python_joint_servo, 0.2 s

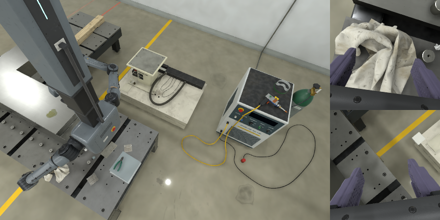R joints 86 59 -71 83 -84 -30 -42, 625 -481 544, 46 -27 -85, -50 -86 0, 75. L joints 58 59 -123 92 -1 -32 -68, 423 393 119, 49 5 -87, 11 -99 0, 94. Torso joints 418. Base. Camera -654 328 1944, 19 -49 -85, -89 -46 6
right.servo_j([1.493, 1.026, -1.243, 1.444, -1.460, -0.516, -0.733])
right.gripper.move(0.075)
left.servo_j([1.016, 1.026, -2.153, 1.604, -0.009, -0.551, -1.180])
left.gripper.move(0.094)
torso.move(0.418)
base.move(0.000, 0.000, 0.000)

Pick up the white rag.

right.servo_j([1.496, 1.025, -1.242, 1.444, -1.464, -0.515, -0.732])
left.servo_j([0.914, 0.942, -2.120, 1.462, 0.053, -0.512, -1.190])
torso.move(0.416)
